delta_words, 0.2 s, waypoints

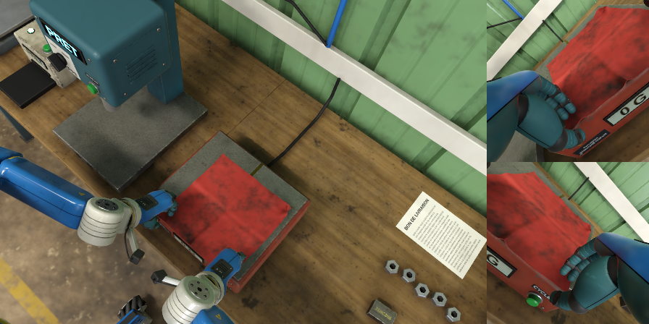R 14 923 199, 3 100 4, 65 -5 76, 28, tips 15 25 124, 21 68 126, 4 69 125. L -134 923 325, 3 100 4, -65 5 -76, 27, tips 15 -25 124, 21 -68 125, 4 -68 125. Base. Camera 937, 6 89 46, 100 -6 0

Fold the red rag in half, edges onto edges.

R left 2 down 2 near 3 open 1t500500500i501501500m500500500 L left 1 down 2 near 1 tipaway 0 open 1t500500500i501500500m500499500
